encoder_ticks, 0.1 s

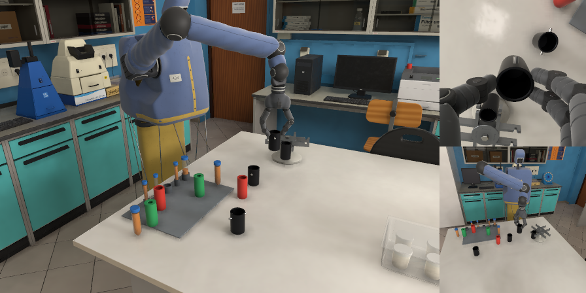R joints 115 11 -114 92 -71 24 -52, 784 54 1145, -1 -1 -100, -74 -67 2, 44, tips 0 -33 176, 15 34 178, -15 34 178. Torso joints 790. Base. Camera 1724 -1063 1666, -71 59 -38, 65 76 -2
3355,2176,752,3098,1237,2319,1451,44,0,-33,176,15,34,178,-15,34,178,790,0,0,2048

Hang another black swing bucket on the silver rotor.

3367,2101,745,3060,1261,2350,1516,29,0,-8,168,15,14,173,-15,13,173,789,0,0,2048
